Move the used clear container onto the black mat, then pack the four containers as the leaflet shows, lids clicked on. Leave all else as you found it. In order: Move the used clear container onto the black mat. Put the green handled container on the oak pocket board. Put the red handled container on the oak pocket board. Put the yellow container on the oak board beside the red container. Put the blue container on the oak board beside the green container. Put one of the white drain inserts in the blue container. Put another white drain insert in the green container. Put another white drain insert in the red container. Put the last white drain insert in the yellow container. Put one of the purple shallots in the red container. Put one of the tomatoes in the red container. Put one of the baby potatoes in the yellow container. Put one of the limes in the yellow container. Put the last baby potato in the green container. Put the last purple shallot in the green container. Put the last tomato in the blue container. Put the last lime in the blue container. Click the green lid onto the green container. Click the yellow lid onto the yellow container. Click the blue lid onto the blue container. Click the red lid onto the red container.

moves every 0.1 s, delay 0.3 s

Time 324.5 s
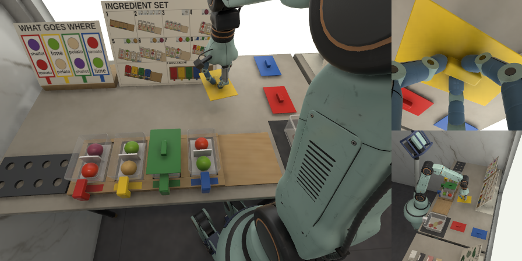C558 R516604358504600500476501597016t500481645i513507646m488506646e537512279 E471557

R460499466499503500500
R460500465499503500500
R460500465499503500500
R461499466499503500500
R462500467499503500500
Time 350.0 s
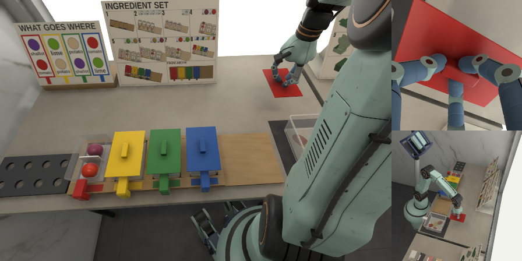C558 R570605362501600500494500600017t500479644i510505645m485507645e545513284 E471557

R455499472i466485471
R455499473499500500500
R454500474
R454501474
R454501474499501500500
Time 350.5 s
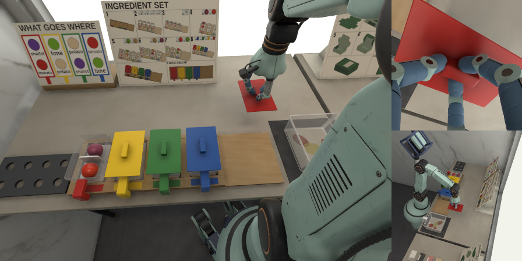C558 R545605347502600499494501600016t500480644i510505645m485507645e540509267 E471557

R454500474
R453499476t500523487m535484472
R453500477
R452500478499500501500
R451500480499500500500
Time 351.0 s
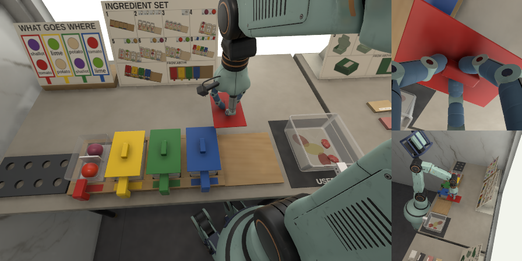C558 R519605333504600499495501600016t500480644i510505645m485507645e544508259 E471557

R449500480
R449501481
R449501482499500501500
R451500483499500500500
R451500484i465485470m536484471
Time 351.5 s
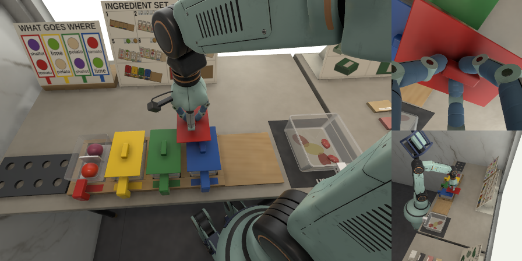C558 R492605321505600499495502600016t500480644i510505645m485507645e545508265 E471557

R449500484
R448499485499500500500
R448499486
R448500487
R447501487t500521488
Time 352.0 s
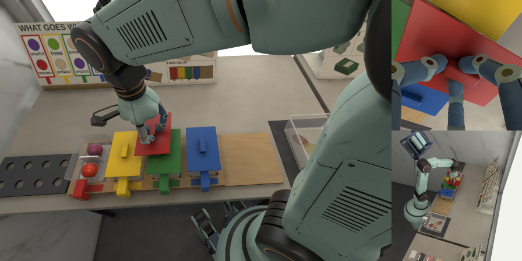C558 R465605312506600498495502600016t500480644i510505645m485507645e532511274 E471557

R447502486499501500500
R447504487
R449506488499500500500
R462509490
R476511493
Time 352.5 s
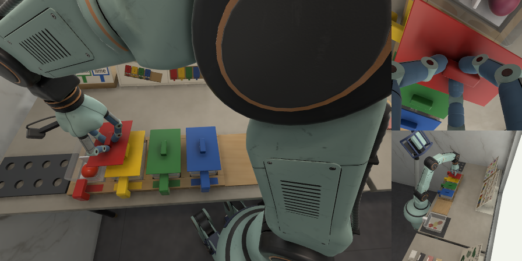C558 R436605305507600497496503600016t500480644i510505645m485507645e511519279 E471557

R488507497
hold
R500500500t500520489i464486469m537484470
hold
R500501500
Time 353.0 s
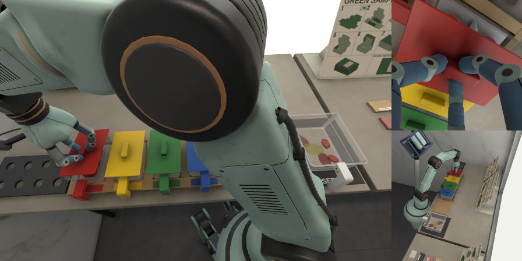C558 R424609302507600496496504600016t500480644i510505645m485507645e501525280 E471557

R499504499501500500500
R498508497503499500500
R497509497503499500500
R496508498503500501500
R496505500
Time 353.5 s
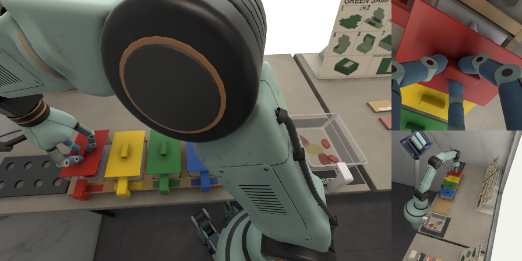C558 R424611301507600498495502600016t500480644i510505645m485507645e500525280 E471557

R496502503
R496501504
R497501503
R499502501502500502500t500519490i464486470m537485470
R501504500503500505500
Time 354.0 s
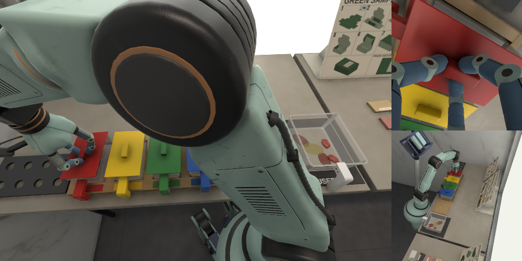C558 R422614302506600501495499600016t500480644i510505645m485507645e499526280 E471557

R503504499503499505500
R503504499502500505500i465487470m538485469
R502506498501500503500
R502509498m537485471
R502509498500500499500
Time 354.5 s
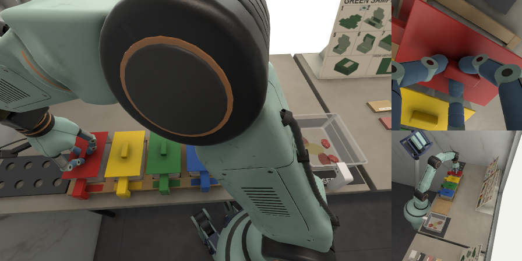C558 R422615302499600505495495600016t500480644i510505645m485507645e502524279 E471557

Rt500522487i467481471m533481473
R502504499
R502499499
R501496499
R500492499
R500493500
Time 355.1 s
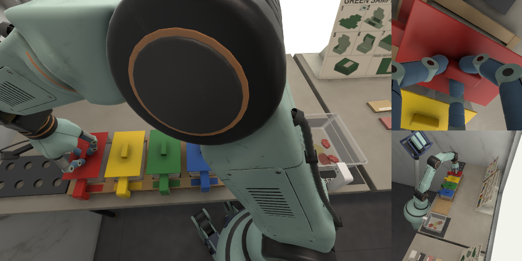C558 R422615301498600506495494600015t500481643i511505645m486507645e503523278 E471557

hold
hold
R500504500t500517491i474487480m527486481
R500507500t500506498i490495495m510495496
R500505500t500499500i501500500m499500500
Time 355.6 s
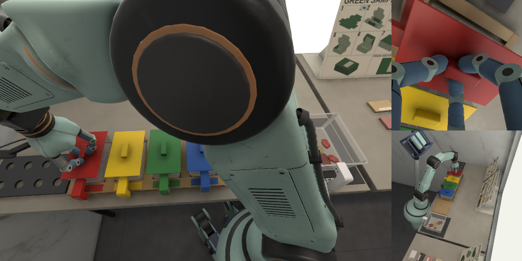C558 R423613301499600506495494600015t500481643i511505645m486507645e503523278 E471557

Rt500497500i502501500m498501500
Rt500496500i504502500m496502500
Rt500489501i514509500m490507500
Rt500486502i516511500m488508501
R500501500t500484503i514510500m488508501
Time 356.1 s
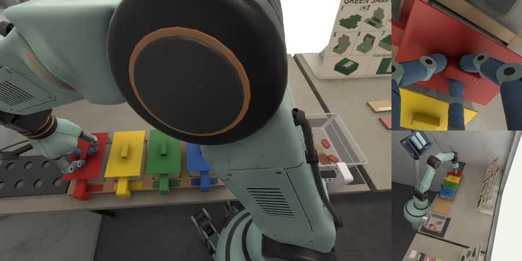C558 R422615301499600506495494600020t500478644i513506646m484508645e503523278 E471557

R500500500t500485503i506504501m495504501
R501490499t500494503i500501501m499501501
R504479498t500497501i497498500m504498499
R510468497500500500500t500503500i498499500m502499500
R517462495499500500500t500499500i504502500m496502500
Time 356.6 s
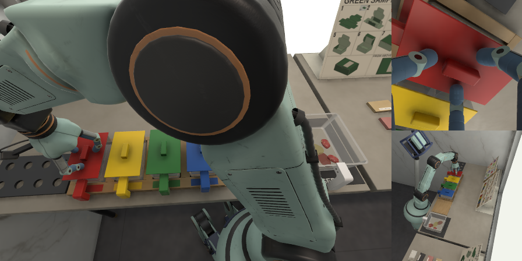C558 R423614301499600505495495600053t500463646i529517646m471517646e503523278 E471557

R523462493498500499500t500489500i514508500m485508500
R527465491497500499500t500497500i507504500m492504500
R529468490497500499500t500488500i514508500m486508500
R529472490498500499500t500496500i505503500m495503500
R524480492498500499500t500484500i514508500m486508500
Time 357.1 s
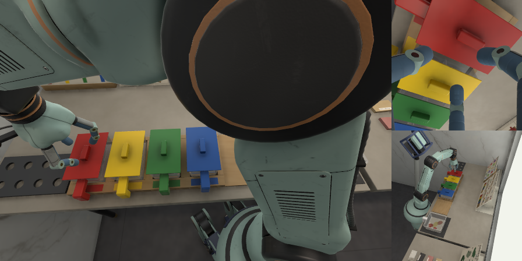C558 R431596298499600504495496600065t500458647i534520647m466520647e517516275 E471557

R517487495498500499500t500483500i515509500m485509500
R508494498
R502498499
hold
hold
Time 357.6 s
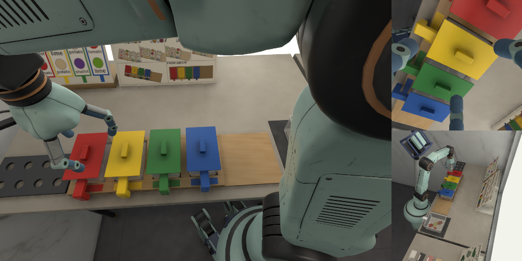C558 R444584294499600500495500600103t500439647i551529647m449529647e528512272 E471557

hold
hold
hold
hold
hold
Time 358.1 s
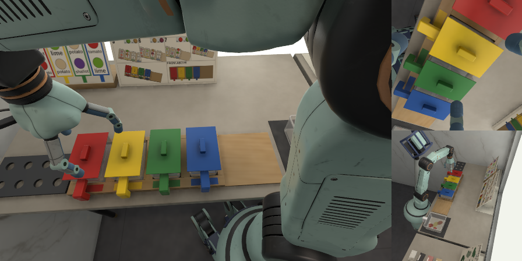C558 R444584294500600500495500600113t500435647i555532647m444532647e528512272 E471557

hold
hold
hold
hold
hold
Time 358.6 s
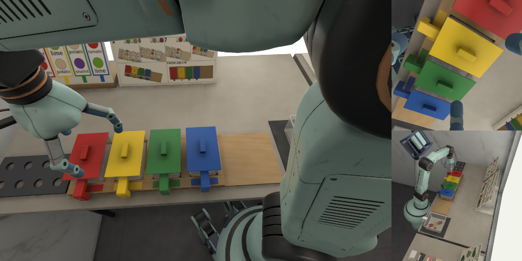C558 R444584294500600500495500600113t500435647i555532647m444532647e528512272 E471557

done
